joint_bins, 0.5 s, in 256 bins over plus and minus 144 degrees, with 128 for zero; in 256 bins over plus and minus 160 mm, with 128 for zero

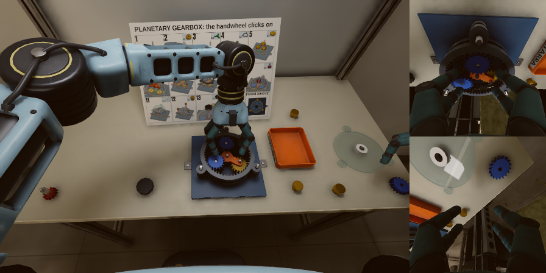R joints 91 98 -94 99 -73 100 -36, 317 -472 112, -23 30 -93, -79 -61 -1, 55, tips 18 -36 131, 19 36 131, -19 36 131, -19 -36 131. L joints 94 -2 -105 68 -60 86 -22, 399 -71 85, -37 -1 -93, 3 -100 0, 60, tips 19 37 131, 19 -39 132, -19 -34 131, -19 34 131. Torso joints 699. Base. Head -1 56. Camera 125 -5 537, 56 -1 -83, -2 -100 0

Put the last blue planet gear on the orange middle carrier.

130 138 127 131 129 117 160 127 128 128 128 128 128 128 128 128 128 128 128 128 138 151 126 158 126 124 133 129 128 128 128 128 128 128 128 128 128 128 128 128 128 128 128 128 128 128
